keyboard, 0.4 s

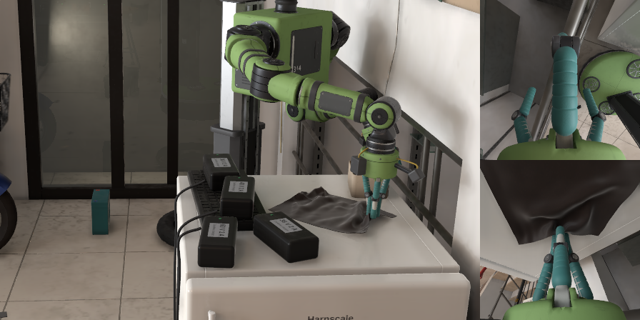R 317 634 1614, -1 100 0, 11 0 99, 4. L 480 737 2228, 37 88 -30, -63 0 -78, 102. Camera 1513, 1 31 95, 100 -3 0

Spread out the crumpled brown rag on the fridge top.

R> a29 r17 w24 x3
